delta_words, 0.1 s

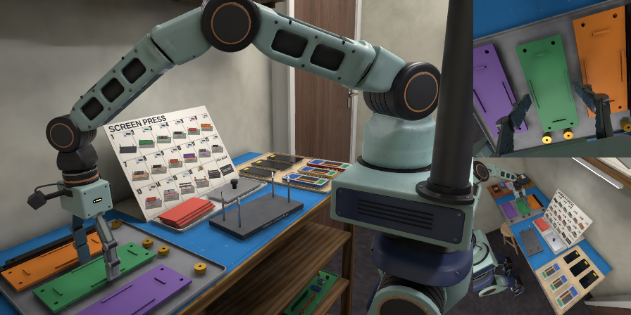R -312 395 631, 0 100 0, -78 0 63, 103. Base. Camera 430, -1 28 96, 100 5 0

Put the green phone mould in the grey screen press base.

R right 1 down 4
